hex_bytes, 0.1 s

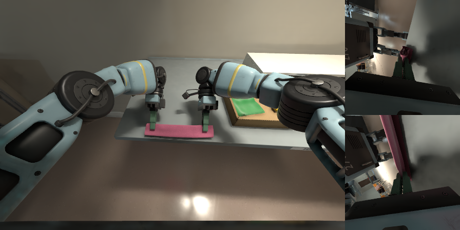R 131 406 286, -5 64 -77, 4 77 64, 4. L -80 407 296, -5 64 -77, 4 77 64, 4. Base. Head 0 49. Camera 439, 0 75 66, 100 0 0

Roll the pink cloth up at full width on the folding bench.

80381A8027DB8017FEF9C7FF8178007E8801800F80800800800800800
